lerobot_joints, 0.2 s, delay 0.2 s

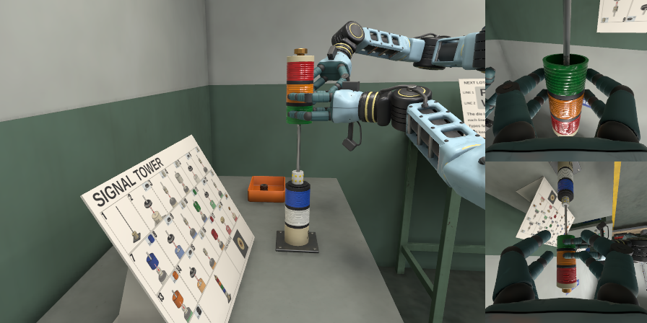R joints 88 87 -79 117 122 -58 -128, 463 -237 347, 34 66 -67, -89 46 1, 42, tips 18 -29 131, 19 29 131, -19 29 131, -19 -29 131. L joints 47 15 -73 112 -28 -58 -20, 521 -118 337, 88 -48 0, 48 88 0, 52, tips 19 33 131, 19 -35 131, -19 -34 131, -19 34 131. Torso joints 719. Base. Camera 551 650 407, 13 -96 -25, -99 -13 -2
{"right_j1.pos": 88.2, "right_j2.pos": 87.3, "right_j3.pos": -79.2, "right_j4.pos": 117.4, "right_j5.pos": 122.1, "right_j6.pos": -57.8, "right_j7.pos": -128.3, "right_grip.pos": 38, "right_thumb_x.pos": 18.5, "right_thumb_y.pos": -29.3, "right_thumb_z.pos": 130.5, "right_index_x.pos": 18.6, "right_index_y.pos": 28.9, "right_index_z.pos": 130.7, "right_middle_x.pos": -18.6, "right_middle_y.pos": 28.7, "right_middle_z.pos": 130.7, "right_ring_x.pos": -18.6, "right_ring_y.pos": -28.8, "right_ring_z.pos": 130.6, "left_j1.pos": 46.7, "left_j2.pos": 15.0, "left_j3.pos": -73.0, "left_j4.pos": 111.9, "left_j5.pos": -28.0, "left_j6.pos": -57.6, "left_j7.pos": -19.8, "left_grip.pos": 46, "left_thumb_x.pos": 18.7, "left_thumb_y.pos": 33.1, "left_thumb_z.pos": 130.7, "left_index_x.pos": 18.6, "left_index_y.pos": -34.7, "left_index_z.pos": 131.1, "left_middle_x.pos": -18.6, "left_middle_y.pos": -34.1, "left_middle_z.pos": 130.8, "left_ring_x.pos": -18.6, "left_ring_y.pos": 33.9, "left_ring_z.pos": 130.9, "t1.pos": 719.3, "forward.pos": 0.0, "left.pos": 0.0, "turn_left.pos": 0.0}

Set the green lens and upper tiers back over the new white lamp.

{"right_j1.pos": 88.2, "right_j2.pos": 87.4, "right_j3.pos": -79.2, "right_j4.pos": 117.4, "right_j5.pos": 122.1, "right_j6.pos": -57.8, "right_j7.pos": -128.3, "right_grip.pos": 38, "right_thumb_x.pos": 18.5, "right_thumb_y.pos": -29.2, "right_thumb_z.pos": 130.6, "right_index_x.pos": 18.6, "right_index_y.pos": 29.2, "right_index_z.pos": 130.6, "right_middle_x.pos": -18.6, "right_middle_y.pos": 28.4, "right_middle_z.pos": 130.8, "right_ring_x.pos": -18.6, "right_ring_y.pos": -28.4, "right_ring_z.pos": 130.7, "left_j1.pos": 42.2, "left_j2.pos": 15.6, "left_j3.pos": -74.9, "left_j4.pos": 108.2, "left_j5.pos": -35.6, "left_j6.pos": -53.8, "left_j7.pos": -14.7, "left_grip.pos": 33, "left_thumb_x.pos": 18.6, "left_thumb_y.pos": 16.5, "left_thumb_z.pos": 127.0, "left_index_x.pos": 19.6, "left_index_y.pos": -9.4, "left_index_z.pos": 125.0, "left_middle_x.pos": -18.6, "left_middle_y.pos": -8.9, "left_middle_z.pos": 124.3, "left_ring_x.pos": -17.6, "left_ring_y.pos": 7.9, "left_ring_z.pos": 124.0, "t1.pos": 719.3, "forward.pos": 0.0, "left.pos": 0.0, "turn_left.pos": 0.0}
